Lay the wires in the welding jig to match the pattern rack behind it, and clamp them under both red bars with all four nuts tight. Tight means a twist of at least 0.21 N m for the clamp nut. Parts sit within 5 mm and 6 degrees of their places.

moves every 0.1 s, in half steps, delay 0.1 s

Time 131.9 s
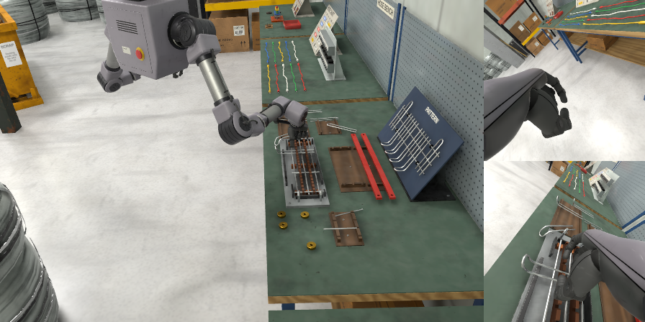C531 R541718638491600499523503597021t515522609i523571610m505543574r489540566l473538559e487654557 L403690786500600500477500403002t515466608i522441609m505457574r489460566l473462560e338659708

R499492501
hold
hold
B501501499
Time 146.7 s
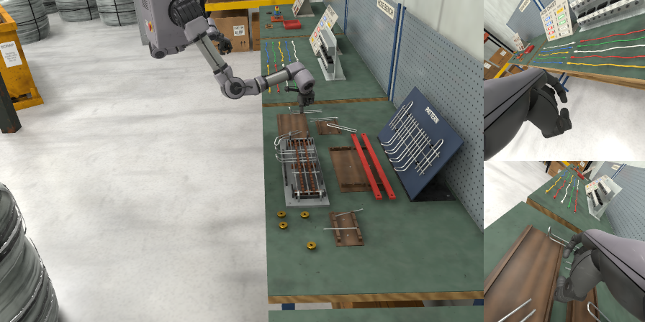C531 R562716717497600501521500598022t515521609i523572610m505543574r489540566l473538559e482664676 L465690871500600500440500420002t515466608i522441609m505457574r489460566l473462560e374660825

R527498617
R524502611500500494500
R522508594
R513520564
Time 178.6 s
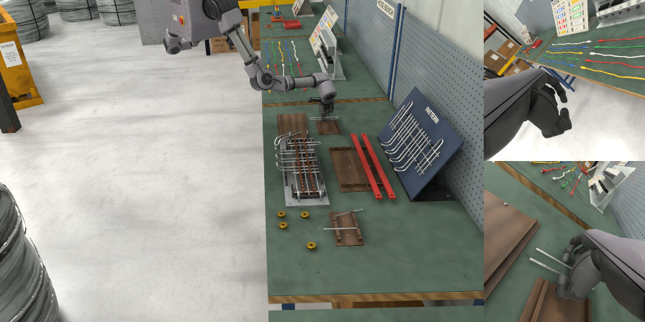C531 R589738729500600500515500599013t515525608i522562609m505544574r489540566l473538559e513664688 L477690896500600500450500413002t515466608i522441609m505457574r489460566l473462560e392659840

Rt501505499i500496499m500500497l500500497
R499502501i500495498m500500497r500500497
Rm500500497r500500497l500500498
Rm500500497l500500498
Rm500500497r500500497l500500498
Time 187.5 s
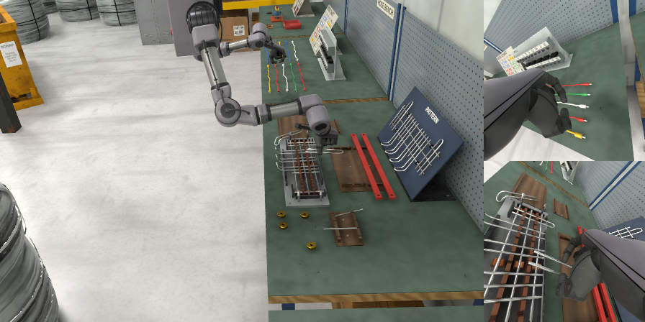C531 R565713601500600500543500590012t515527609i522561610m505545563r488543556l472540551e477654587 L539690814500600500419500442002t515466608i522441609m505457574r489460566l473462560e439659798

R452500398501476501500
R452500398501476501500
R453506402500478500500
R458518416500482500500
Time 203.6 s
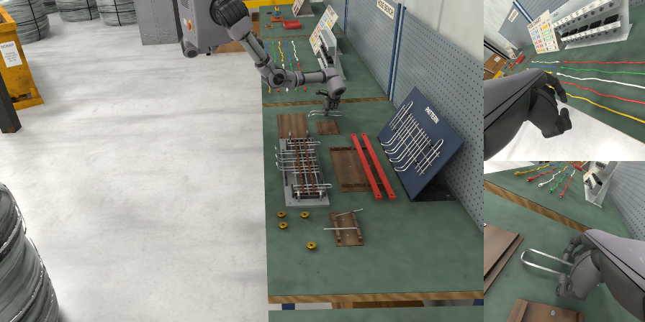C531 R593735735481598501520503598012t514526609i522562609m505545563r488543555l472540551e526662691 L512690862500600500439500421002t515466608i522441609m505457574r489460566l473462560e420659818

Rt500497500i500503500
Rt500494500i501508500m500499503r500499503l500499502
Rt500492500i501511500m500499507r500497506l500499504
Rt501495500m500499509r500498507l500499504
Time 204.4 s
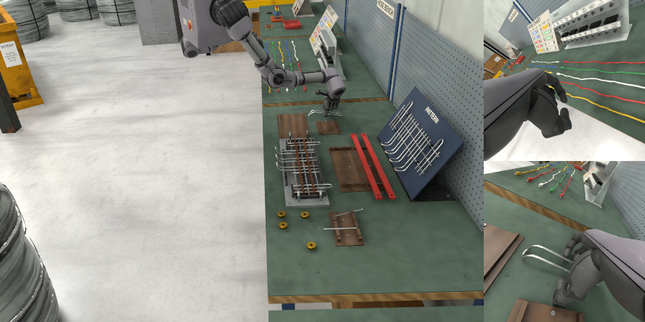C531 R593735735481598501520503598026t515518609i523574609m505543573r489540565l473539558e526662691 L512690862500600500439500421002t515466608i522441609m505457574r489460566l473462560e420659818

hold
hold
R500504506
R500508511
R499508517
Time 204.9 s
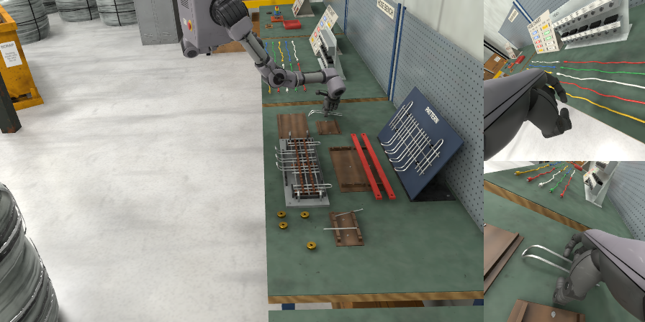C531 R593736736481598501520503598025t515518609i523574609m505543574r489540566l473538559e527661692 L512690862500600500439500421002t515466608i522441609m505457574r489460566l473462560e420659818

R501504518
R501498518
R501494516
R501492516
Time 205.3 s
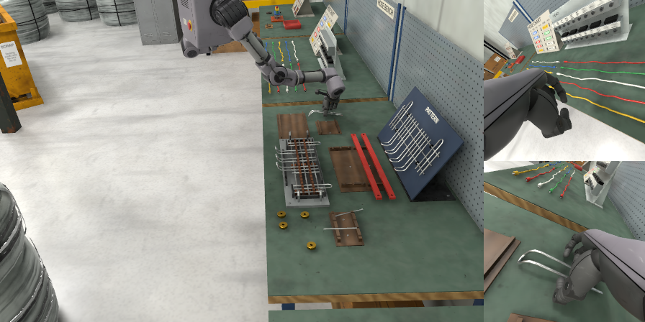C531 R593736740481598501520503598026t515518609i523574609m505543574r489540566l473538559e528660695 L512690862500600500439500421002t515466608i522441609m505457574r489460566l473462560e420659818

R501492518
R502494523
R502496523
R502498523
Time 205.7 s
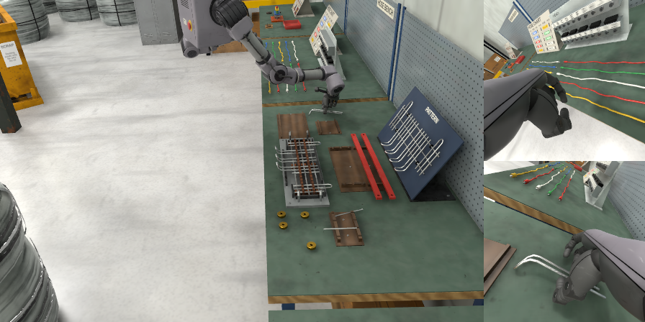C531 R593734744481598501520503598025t515518609i523574609m505543574r489540566l473538559e528659697 L512690862500600500439500421002t515466608i522441609m505457574r489460566l473462560e420659818

R501500524
R500500527
R501496524
R501482513
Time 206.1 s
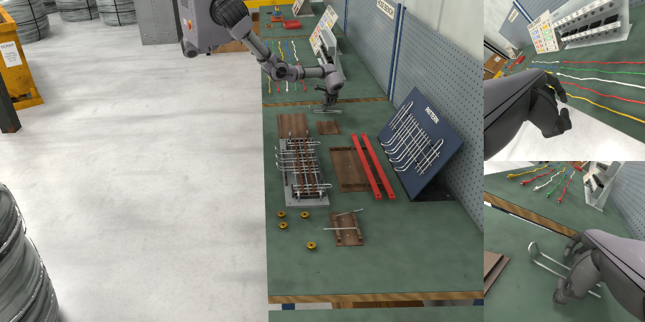C531 R593734749481598501520503598025t515518609i523574609m505543574r489540566l473538559e530657701 L512690862500600500439500421002t515466608i522441609m505457574r489460566l473462560e420659818

R501466501
R500458494
R497460494
R499474496
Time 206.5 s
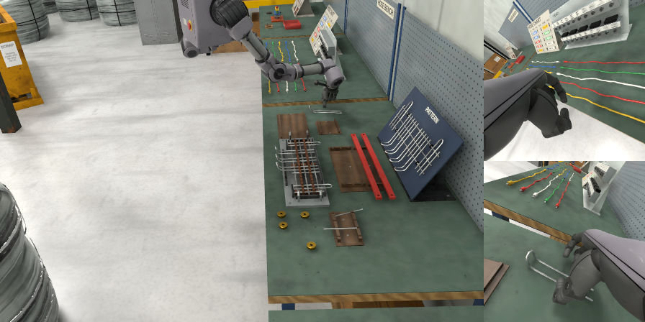C531 R593726749482598501521503598025t515518609i523574609m505543574r489540566l473538559e526659700 L512690862500600500439500421002t515466608i522441609m505457574r489460566l473462560e420659818

hold
hold
hold
R501480501
R500460500500498500500t500502500i500498500
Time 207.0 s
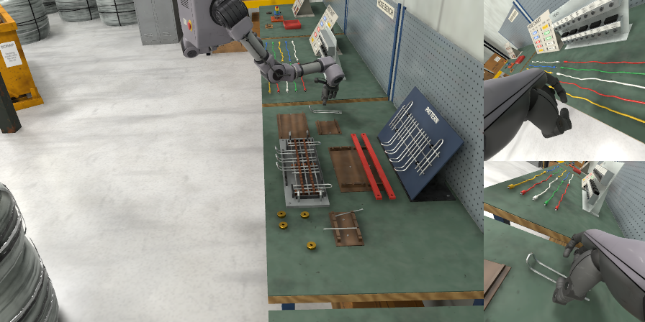C531 R593725749481598501520503598025t515518609i523574609m505543574r489540566l473538559e526659700 L512690862500600500439500421002t515466608i522441609m505457574r489460566l473462560e420659818

R500456497500490497500
R499464490500480494500t500505499i499496499m500500498r500501499l500500499
R501476477500468489500t500501500i500499500m500500501r500500501l500500501
R500490465501468483500t500503499i500497499m500500499r500500499l500500499
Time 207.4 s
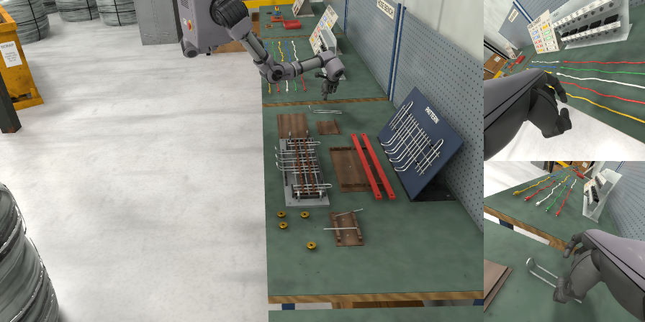C531 R593716747485599499510502599021t515522608i523571609m505543573r489540565l473538559e525660699 L512690862500600500439500421002t515466608i522441609m505457574r489460566l473462560e420659818

R499500463502494482500t500499500i500501501m500500501r500500501l500500501
R497502467502522485500
R498502477500530489500
R501500486500528492500
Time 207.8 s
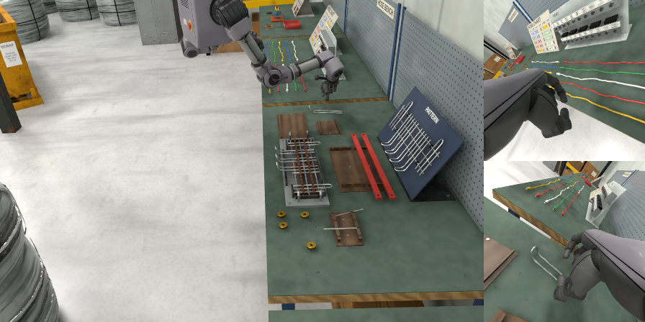C531 R594716740498600500511500599021t515521608i523572610m505543574r489540566l473538560e517665694 L512690862500600500439500421002t515466608i522441609m505457574r489460566l473462560e420659818

R500500494
R499500499500506500500
R501500499
hold
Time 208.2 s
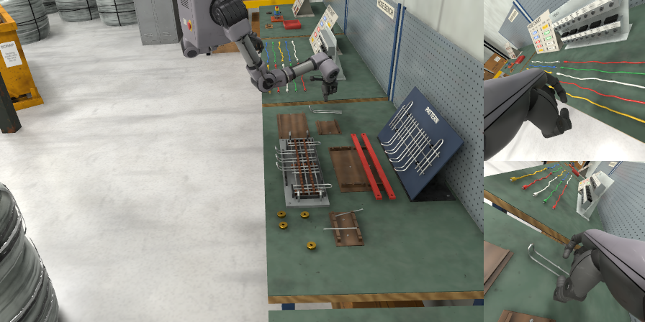C531 R594716739500600500521500598022t515521608i523572610m505543574r489540566l473538560e515666694 L512690862500600500439500421002t515466608i522441609m505457574r489460566l473462560e420659818

hold
hold
B498504500
B494515500
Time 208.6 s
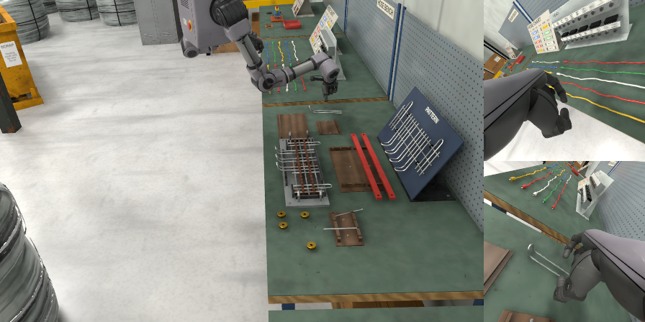C531 R594715739500600500521500598022t515521608i523572610m505543574r489540566l473538560e514666694 L512690862500600500439500421002t515466608i522441609m505457574r489460566l473462560e420659819

B489526501
B488530501
B491523501
hold
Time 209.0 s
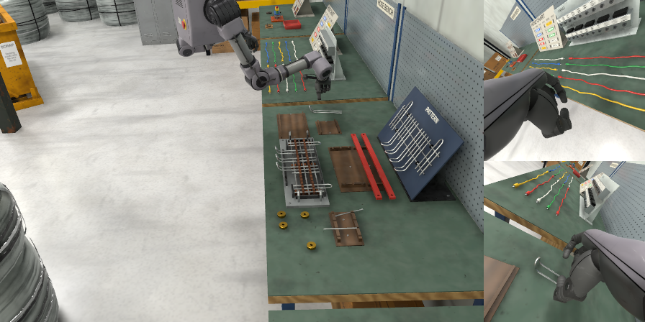C531 R585716748499600500521500598022t515521608i523572610m505543574r489540566l473538560e506666703 L503689871500600500439500421002t515466608i522441609m505457574r489460566l473462560e411659827

hold
hold
hold
hold
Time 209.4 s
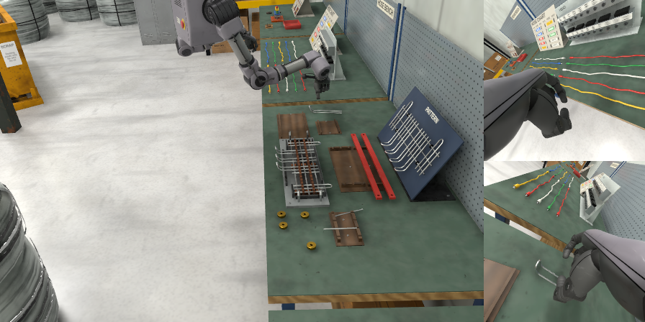C531 R585716748500600500521500598022t515521608i523572610m505543574r489540566l473538560e506666703 L503690871500600500439500421002t515466608i522441609m505457574r489460566l473462560e411659827

hold
R518500499500512500500
R537502501500524500500
R541518500499526499500
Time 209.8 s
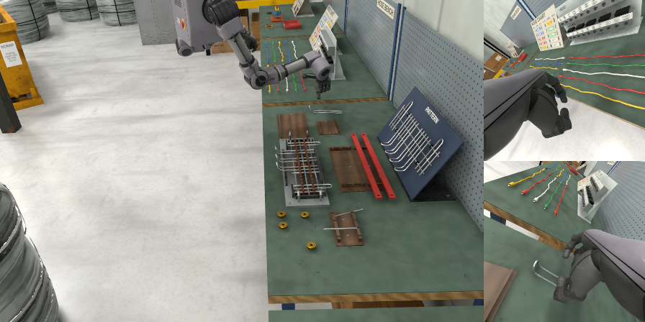C531 R589716748500600500529500596022t515521608i523572610m505543574r489540566l473538560e508666703 L503690871500600500439500421002t515466608i522441609m505457574r489460566l473462560e411659827

R533536500499524499500
R517548501
R506544500501504499500
R500528500
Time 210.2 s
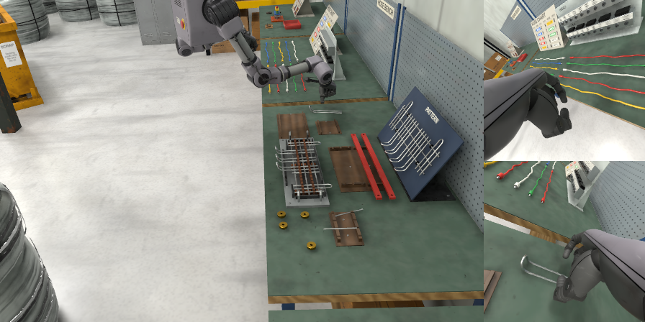C531 R594724748500600500539500592022t515521608i523572610m505543574r489540566l473538560e511664703 L503690871500600500439500421002t515466608i522441609m505457574r489460566l473462560e411659827

hold
R500502500
hold
R500504500
R500518500
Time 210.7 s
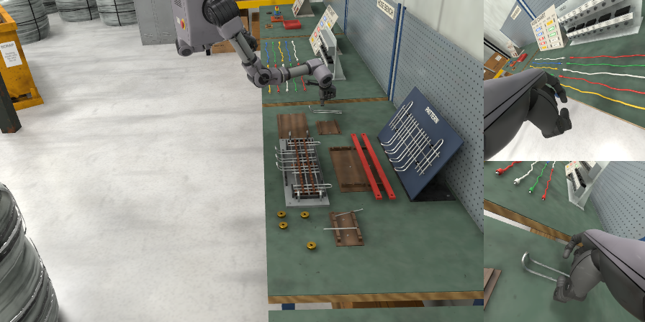C531 R594726748500600500539500592022t515521608i523572610m505543574r489540566l473538560e511665703 L503690871500600500439500421002t515466608i522441609m505457574r489460566l473462560e411659827

R500534500
R500542500
R500542500
R501534499
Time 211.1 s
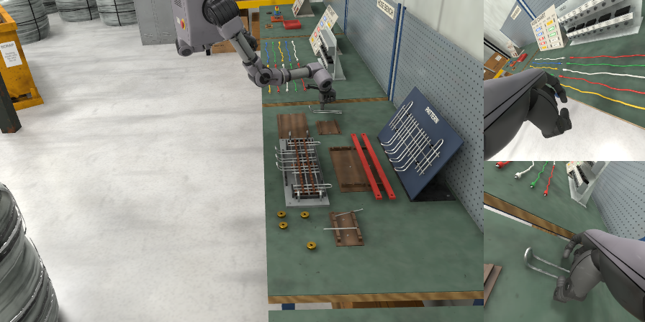C531 R594733748500600500539500592022t515521608i523572610m505543574r489540566l473538560e513663704 L503690871500600500439500421002t515466608i522441609m505457574r489460566l473462560e411659827

R501522499499500499500
R500514500
R499512501
hold
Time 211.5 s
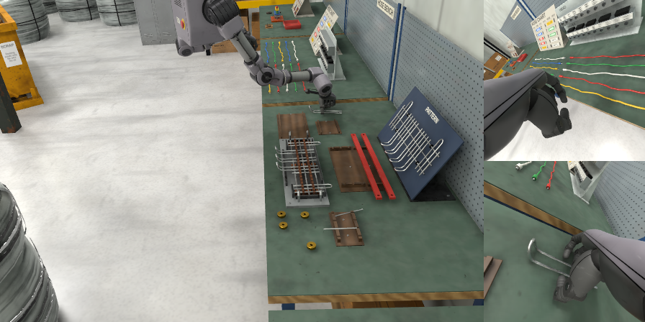C531 R594738748500600500539500592022t515521608i523572610m505543574r489540566l473538560e514663704 L503690871500600500439500421002t515466608i522441609m505457574r489460566l473462560e411659827

hold
hold
Rt500502500i500498500
Rt500505500i500495500
hold
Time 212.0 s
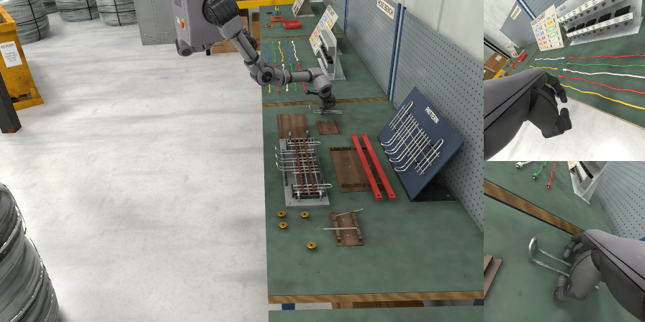C531 R594738748501600500539500592019t515523608i523570610m505543574r489540566l473538560e514663704 L503690871500600500439500421002t515466608i522441609m505457574r489460566l473462560e411659827

Ri500495500
Ri500495500
Rt500501500i500495500
Rt500502500i500495500
